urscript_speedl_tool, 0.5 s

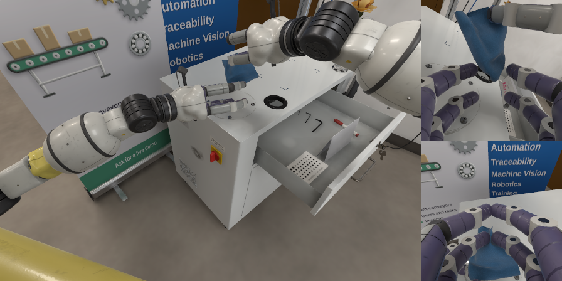R 93 309 741, -43 42 80, 88 0 48, 0, tips 29 -10 235, 29 10 236, -29 11 236, -29 -15 236. L 83 443 668, 85 14 50, 50 -50 -71, 50, tips 29 38 235, 29 -38 235, -29 -38 234, -29 38 235. Camera 1402, 0 71 70, 100 0 0

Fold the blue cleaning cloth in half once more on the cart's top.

speedl(in_tool([0.000, 0.000, 0.000, 0.00, 0.00, 0.00]), a=5) # right
rq_move(255) # right
set_thumb([0.000, 0.000, 0.000]) # right
set_index([0.000, 0.000, 0.000]) # right
set_middle([0.000, 0.000, 0.000]) # right
set_ring([0.000, 0.000, 0.000]) # right
speedl(in_tool([0.015, -0.001, 0.006, 0.00, 0.00, 0.00]), a=5) # left
rq_move(216) # left
set_thumb([0.000, -0.023, 0.000]) # left
set_index([0.000, 0.018, 0.000]) # left
set_middle([0.000, 0.018, 0.000]) # left
set_ring([0.000, -0.022, 0.000]) # left
